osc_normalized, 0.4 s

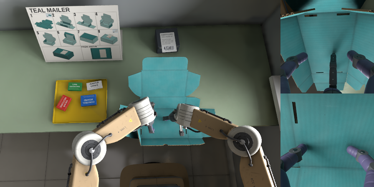R 463 -87 838, 9 1 -100, 0 100 1, 72, tips 0 -45 146, 0 44 147. L 448 32 920, -2 -20 -98, 100 -3 -1, 72, tips 0 44 146, 0 -44 146. Base. Camera 264 91 1930, 30 -1 -96, -4 -100 0

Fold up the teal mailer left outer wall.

[-0.006, -0.002, 0.021, 0.000, 0.000, 0.000, -0.16, 0.000, 0.021, -0.016, 0.000, -0.015, -0.012, 0.013, -0.016, -0.418, 0.000, 0.000, 0.000, -0.13, 0.000, 0.000, 0.000, 0.000, 0.000, 0.000, 0.000, 0.000, 0.000]
